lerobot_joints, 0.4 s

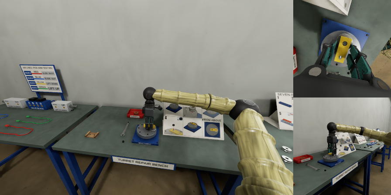R joints 107 54 84 112 -78 -93 -5, 676 -230 97, 1 0 -100, -90 44 -1, 42. Torso joints 507. Base. Camera 138 -30 534, 88 -29 -37, -32 -95 0
{"j1.pos": 107.0, "j2.pos": 53.7, "j3.pos": 84.4, "j4.pos": 112.4, "j5.pos": -78.2, "j6.pos": -93.4, "j7.pos": -5.2, "grip.pos": 37, "t1.pos": 507.1, "forward.pos": 0.0, "left.pos": 0.0, "turn_left.pos": 0.0}

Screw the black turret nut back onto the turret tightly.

{"j1.pos": 108.7, "j2.pos": 52.9, "j3.pos": 84.8, "j4.pos": 111.6, "j5.pos": -76.5, "j6.pos": -94.7, "j7.pos": -7.5, "grip.pos": 37, "t1.pos": 507.1, "forward.pos": 0.2, "left.pos": 0.0, "turn_left.pos": 0.0}
